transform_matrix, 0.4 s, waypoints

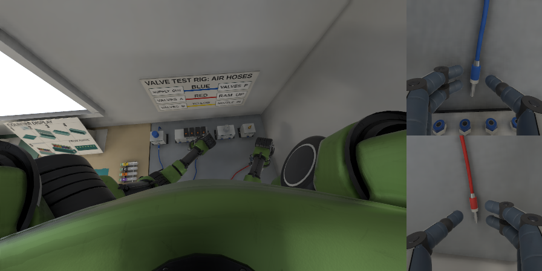R 214 -358 915, 4 1 -100, 95 32 4, 30, tips 0 -24 145, 12 23 147, -12 23 146. L 336 20 880, 0 0 -100, 13 99 0, 30, tips 0 24 146, 12 -23 146, -12 -23 147. Base. Head -5 69. Camera 87 -5 1819, 36 -3 -93, -8 -100 0
right matrix: -0.317 0.947 0.039 0.214 0.948 0.317 0.014 -0.358 0.000 0.041 -0.999 0.915; gripper: 0.030; thumb: 0.000 -0.024 0.145; index: 0.012 0.023 0.147; middle: -0.012 0.023 0.146
left matrix: -0.991 0.131 -0.002 0.336 0.131 0.991 0.000 0.020 0.002 -0.001 -1.000 0.880; gripper: 0.030; thumb: 0.000 0.024 0.146; index: 0.012 -0.023 0.146; middle: -0.012 -0.023 0.147
base: 0.000 0.000 0.000
head: -0.080 1.201

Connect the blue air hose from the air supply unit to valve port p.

right matrix: -0.317 0.947 0.039 0.213 0.948 0.317 0.014 -0.359 0.001 0.041 -0.999 0.915
left matrix: -0.988 0.153 -0.005 0.334 0.153 0.988 -0.013 0.022 0.003 -0.013 -1.000 0.870; gripper: 0.013; thumb: 0.000 0.016 0.143; index: 0.012 -0.018 0.145; middle: -0.012 -0.016 0.146
base: 0.001 0.000 -0.001
